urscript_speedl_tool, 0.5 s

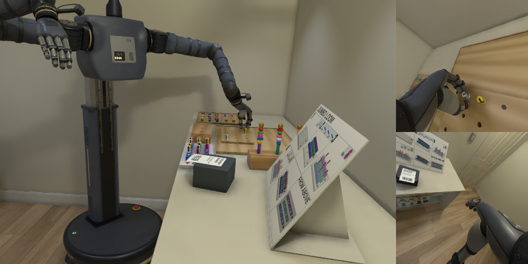R -395 59 881, 0 100 0, 59 0 -81, 96, tips 15 -30 113, 21 123 113, 4 124 114, -13 124 110, -29 118 91. L 256 365 1508, 0 100 -1, -78 -1 -63, 23, tips 15 -28 124, 24 -66 125, 6 -65 125, -10 -41 66, -21 -39 59. Base. Camera 410, 1 26 97, 100 -4 0

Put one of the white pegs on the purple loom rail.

speedl(in_tool([0.000, 0.000, 0.000, 0.00, 0.00, 0.00]), a=5) # right
rq_move(0) # right
set_thumb([0.000, 0.000, 0.000]) # right
set_index([0.000, 0.000, 0.000]) # right
set_middle([0.000, 0.000, 0.000]) # right
set_ring([0.000, 0.000, 0.000]) # right
set_little([0.000, 0.000, 0.000]) # right
speedl(in_tool([0.004, 0.002, 0.012, 0.00, 0.00, 0.00]), a=5) # left
rq_move(218) # left
set_thumb([-0.001, -0.011, 0.000]) # left
set_index([0.000, 0.009, 0.000]) # left
set_middle([0.000, 0.008, 0.000]) # left
set_ring([0.000, 0.000, 0.000]) # left
set_little([0.000, 0.000, 0.000]) # left
set_base([0.000, 0.000, 0.000])
